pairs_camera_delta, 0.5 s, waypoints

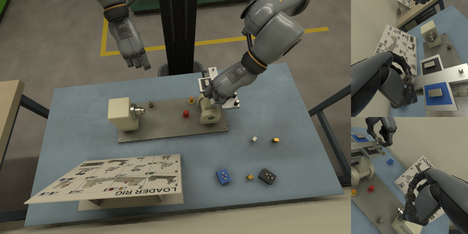R -109 -170 550, 5 40 92, 35 85 -39, 10, tips 17 28 107, 25 63 108, 6 45 64, -13 42 57. L 140 -67 547, 6 40 92, 89 -44 13, 9, tips 18 -28 107, 25 -63 109, 6 -45 63, -14 -43 56. Base. Camera 752, -5 -39 -92

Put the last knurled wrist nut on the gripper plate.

R: position x=+0 y=-1 z=+0 grip=-10 thumb thumb_x=+1 thumb_y=+4 thumb_z=-1 index index_x=+0 index_y=-5 index_z=-2 middle middle_x=+0 middle_y=+0 middle_z=+0 ring ring_x=+0 ring_y=-1 ring_z=+0 | L: position x=+0 y=+1 z=+4 grip=-9 thumb thumb_x=+1 thumb_y=-3 thumb_z=-2 index index_x=-1 index_y=+6 index_z=-2 middle middle_x=+0 middle_y=+0 middle_z=+0 ring ring_x=+0 ring_y=+0 ring_z=+0 | base forward=+0 left=+0 turn_left=+0.0
